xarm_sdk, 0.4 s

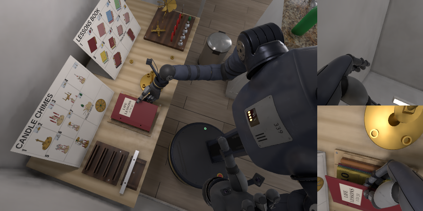R 446 -286 74, 83 44 -35, -25 -28 -93, 0, tips 15 40 123, 23 51 125, 5 52 125, -11 43 56, -22 41 51. L 319 82 620, 16 -70 70, -3 -71 -70, 96, tips 15 12 123, 21 -106 124, 4 -106 125, -13 -107 122, -28 -104 102. Camera 462 65 898, -12 -35 -93, -98 20 6
right.set_servo_cartesian([446.5, -286.0, 74.1, -110.9, -7.1, -59.4])
right.set_gripper_position(0)
right.move_thumb(14.8, 40.0, 123.0)
right.move_index(23.5, 51.5, 125.0)
right.move_middle(5.1, 51.7, 124.6)
right.move_ring(-10.6, 42.7, 55.8)
right.move_little(-22.3, 41.5, 50.8)
left.set_servo_cartesian([319.0, 82.2, 619.9, -45.1, -8.0, -174.6])
left.set_gripper_position(850)
left.move_thumb(15.1, 12.0, 123.1)
left.move_index(21.1, -105.6, 124.2)
left.move_middle(4.0, -106.2, 125.3)
left.move_ring(-12.6, -106.9, 121.5)
left.move_little(-28.1, -104.4, 102.2)

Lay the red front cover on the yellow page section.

right.set_servo_cartesian([449.7, -287.5, 70.2, -110.8, -7.1, -59.4])
right.move_thumb(20.7, 74.5, 104.2)
right.move_index(18.7, 33.2, 115.8)
right.move_middle(5.0, 35.1, 114.1)
right.move_ring(-10.8, 42.9, 55.6)
right.move_little(-21.9, 41.5, 50.7)
